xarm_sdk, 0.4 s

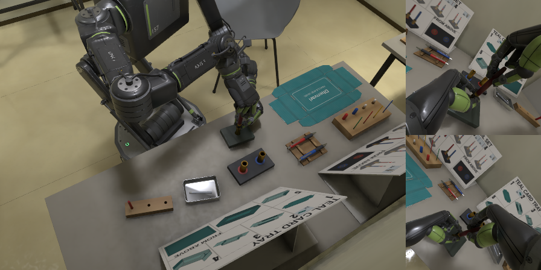R 483 -80 883, 1 -6 -100, 99 -12 2, 5, tips 14 34 124, 23 53 125, 7 56 125, -10 43 56, -22 42 51. L 483 -77 808, 1 -95 -31, -100 0 0, 0, tips 15 -36 124, 16 -56 126, 7 -45 62, -10 -42 56, -22 -41 51. Base. Camera 714 -633 1640, -31 45 -84, 80 60 3
right.set_servo_cartesian([483.4, -80.4, 883.0, 178.8, 3.2, 83.1])
right.set_gripper_position(41)
right.move_thumb(14.2, 34.5, 124.1)
right.move_index(23.4, 52.7, 125.0)
right.move_middle(6.8, 55.6, 124.8)
right.move_ring(-10.0, 43.0, 56.1)
right.move_little(-22.0, 42.2, 50.7)
left.set_servo_cartesian([483.2, -77.0, 807.9, -179.2, -71.7, -90.6])
left.set_gripper_position(0)
left.move_thumb(15.1, -35.8, 123.8)
left.move_index(16.3, -56.2, 125.7)
left.move_middle(6.7, -45.3, 62.2)
left.move_ring(-9.7, -42.3, 55.9)
left.move_little(-21.7, -41.5, 51.0)
base.move(0.0, 0.0, 0.0)

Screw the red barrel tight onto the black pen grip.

right.set_servo_cartesian([482.5, -80.6, 882.0, 178.4, 2.9, 66.2])
right.set_gripper_position(0)
right.move_thumb(15.2, 46.5, 120.1)
right.move_index(22.5, 49.6, 123.7)
right.move_middle(6.1, 48.3, 121.5)
right.move_ring(-10.1, 43.3, 56.0)
right.move_little(-21.7, 42.2, 50.6)
left.set_servo_cartesian([483.1, -76.9, 808.4, -179.1, -71.7, -90.6])
left.move_thumb(16.2, -46.5, 121.0)
left.move_index(18.4, -43.4, 121.7)
left.move_middle(6.7, -45.4, 62.1)
left.move_ring(-9.8, -42.5, 55.7)
left.move_little(-21.4, -41.5, 51.0)
base.move(-0.1, 0.0, 0.0)
